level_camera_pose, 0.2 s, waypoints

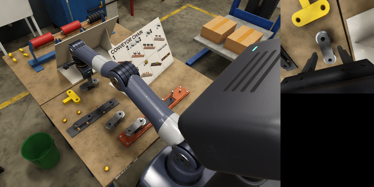R -302 799 763, 0 100 0, -63 0 78, 62. Base. Camera 858, 0 77 64, 100 0 0
R425700441500600500437500578062 B500500500

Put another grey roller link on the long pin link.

R425709440500600500436500577062
